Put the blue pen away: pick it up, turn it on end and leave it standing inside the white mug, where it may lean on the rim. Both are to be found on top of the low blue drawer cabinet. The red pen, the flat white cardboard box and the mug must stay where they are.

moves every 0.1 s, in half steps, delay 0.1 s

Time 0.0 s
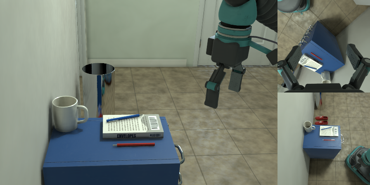C526 R550577407499600500437499423096e626569439

hold
R499500502
R498502503500502500500
R496504507500506500500
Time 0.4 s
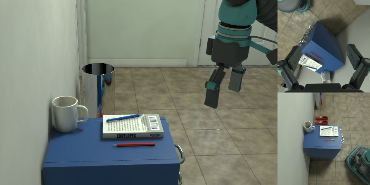C526 R550577407499600500437499423096e626569439

R492506512500508500497
R489510517500510500500
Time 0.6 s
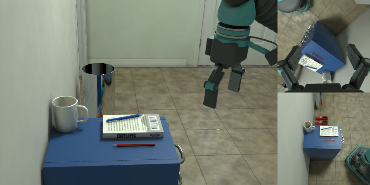C526 R550578407499600500435499424096e626569439

R485512519500514500495
R483514522500516500505
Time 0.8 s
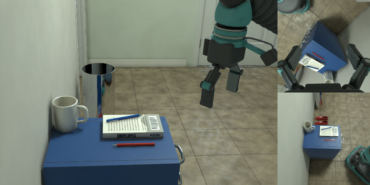C526 R548579410500600500432500427096e626569440

R478516526500518500504
R475516529500522500500
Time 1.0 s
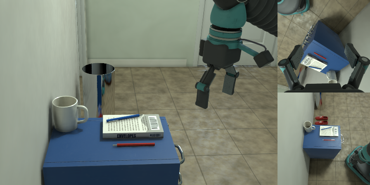C526 R546581412500600500427500431091e625570441

R474518531500524500504
R472522534500524500500
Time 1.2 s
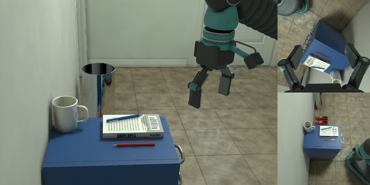C526 R543583415500600500422500438091e624570441

R469522539502526501490
R468524541502528501496
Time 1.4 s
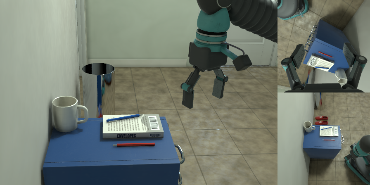C526 R541584418500600499418500443085e624570442

R465524544500530500500
R463526545500532500500
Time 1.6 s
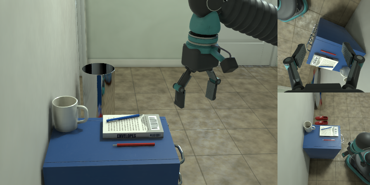C526 R537588424500600500411500455080e621570443

R461528546500534500494
R462528549502534501500
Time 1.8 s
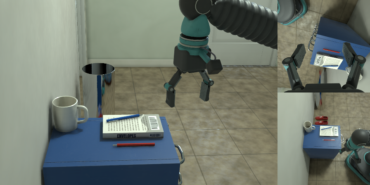C526 R533590427500600499407500463081e620571443

R458530551502536501488
R458532551500536500500
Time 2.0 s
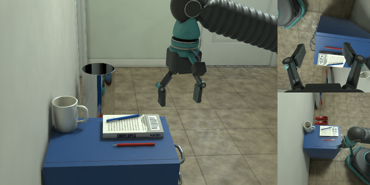C526 R528594434500600500402500478081e616572445

R457532553500536500484
R457532553502536501500
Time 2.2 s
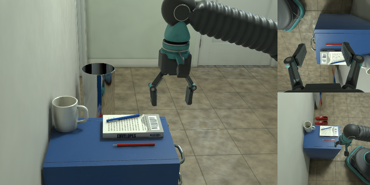C526 R525596438500600499401500488070e615572445

R458532551502538501495
R458532551502538501500
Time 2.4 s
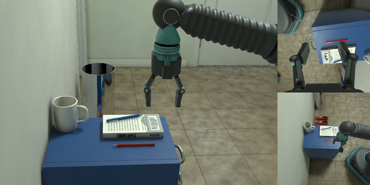C526 R520600444500600500400500502065e611573447

R457532553500538500496
R457532553500536500500
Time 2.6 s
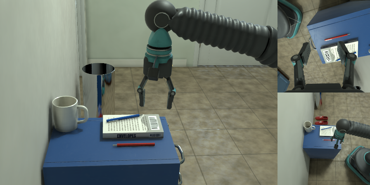C526 R516603449500600500401500516061e607575448

R457532553502536501497
R457530553502536501500
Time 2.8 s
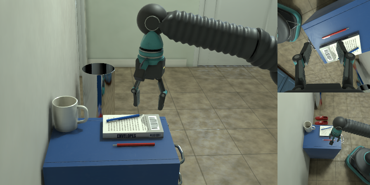C526 R511607455501600500404501529057e603577450

R458532551500536500496
R459532550500536500500
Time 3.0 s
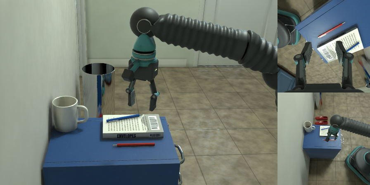C526 R507610460500600500409500542054e599579452

R460530548501534503497
R463528548502534501500
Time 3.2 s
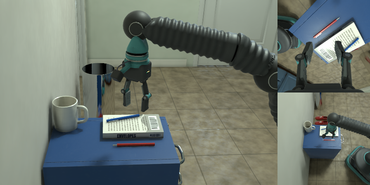C526 R502613466501600500416501554050e594581454

R465528544500532500497
R466528543500530500500
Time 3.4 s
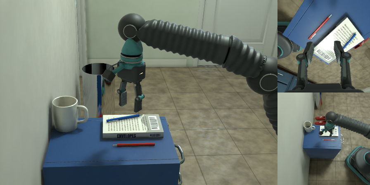C526 R498616471500600500423500564046e590584457

R468524541502530501497
R469522539502528501500
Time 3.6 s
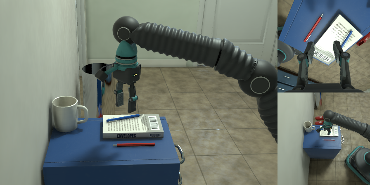C526 R494620477500600500433500574040e584589460

R469522535500524500497
R473520533500524500500
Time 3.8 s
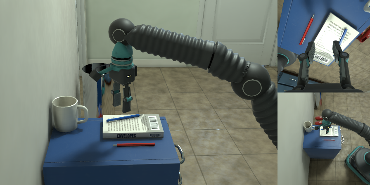C526 R491622480500600500439500579041e582590461

R475518529500522500500
R479514527501518503500
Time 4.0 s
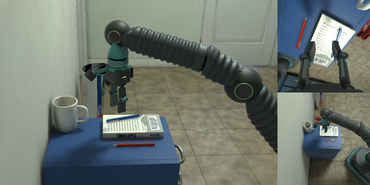C526 R488624484500600500448500586038e576596464

R480516525500516500500
R484512520500514500500
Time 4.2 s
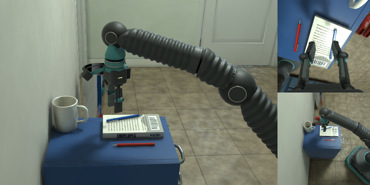C526 R486626486500600500452500588038e575597465

R486512517500512500503
R491504513502508501500
